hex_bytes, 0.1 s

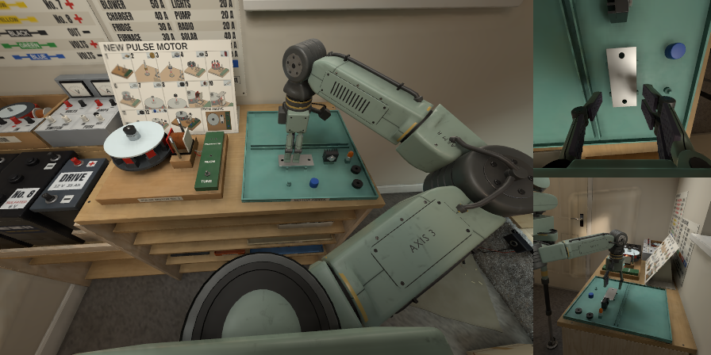R 76 402 431, -1 100 -1, -4 -1 -100, 64. Base. Head -3 52. Camera 468, 0 78 62, 100 0 0

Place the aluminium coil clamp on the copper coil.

8378028137FF8127D6783800800800800800
